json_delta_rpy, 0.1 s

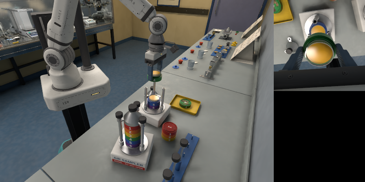R 369 361 263, 0 0 -100, 39 -92 0, 69. Base. Camera 896 -47 613, -72 42 -56, 51 86 0

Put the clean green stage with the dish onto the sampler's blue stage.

{"arm": {"position": {"x": 0.0, "y": 0.9, "z": -17.6}, "rotation": {"roll": 0.0, "pitch": 0.0, "yaw": 0.3}, "grip": 0.58}}
